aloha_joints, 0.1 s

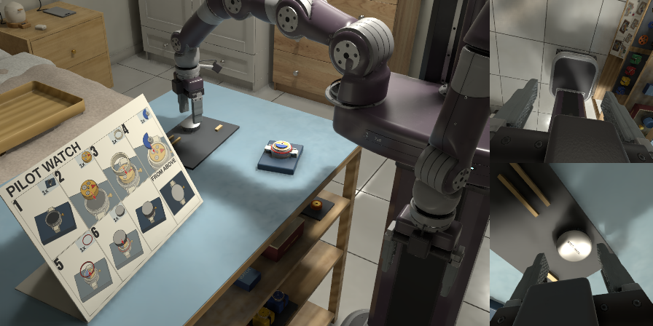R joints 98 76 0 57 0 47 -75, -16 -720 58, 0 1 -100, -39 -92 -1, 72. L joints -23 21 33 112 0 14 22, 342 69 141, 0 0 -100, 0 -100 0, 94. Torso joints 822. Base. Camera 1075 197 827, -69 -46 -56, -55 83 0
[-0.394, 0.372, 0.569, 1.957, 0.006, 0.243, 0.388, 1.00, 1.713, 1.334, 0.008, 0.990, -0.001, 0.820, -1.308, 0.77, 0.822, 0.000, 0.000, 0.000]

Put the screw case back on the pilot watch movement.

[-0.393, 0.373, 0.569, 1.956, 0.004, 0.244, 0.389, 1.00, 1.713, 1.345, 0.003, 0.973, 0.001, 0.822, -1.308, 0.77, 0.822, 0.000, 0.000, 0.000]
